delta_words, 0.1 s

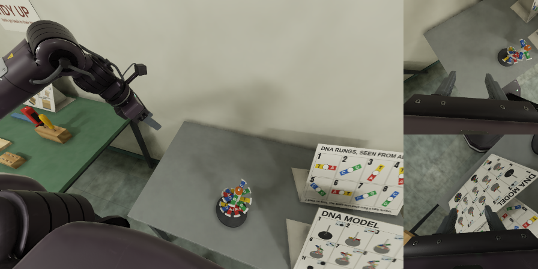R 545 395 11, 0 100 0, -56 0 83, 56. L -163 360 399, 38 89 26, 56 0 -83, 60. Base. Head 26 47. Camera 799, 0 73 68, 100 0 0

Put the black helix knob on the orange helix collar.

R left 1 L right 0 B501499502 E500500
